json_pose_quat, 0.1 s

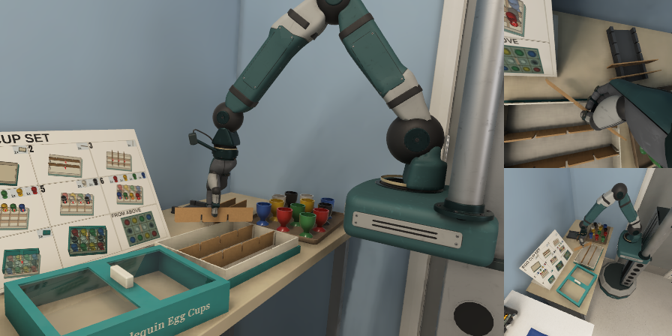R 469 147 81, -39 44 -81, 58 -57 -59, 0, tips 18 50 120, 22 60 106, 5 64 109. Base. Camera -95 908 354, 52 -84 -16, -84 -53 6
{"arm": {"position": [0.469, 0.147, 0.081], "rotation": [0.292, -0.880, -0.361, 0.101], "gripper": 0.000, "thumb": [0.018, 0.050, 0.120], "index": [0.022, 0.060, 0.106], "middle": [0.005, 0.064, 0.109]}, "base": [0.000, 0.000, 0.000]}

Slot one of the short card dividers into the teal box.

{"arm": {"position": [0.459, 0.165, 0.080], "rotation": [0.303, -0.904, -0.291, 0.076], "thumb": [0.020, 0.063, 0.113], "index": [0.022, 0.058, 0.106], "middle": [0.005, 0.063, 0.109]}}
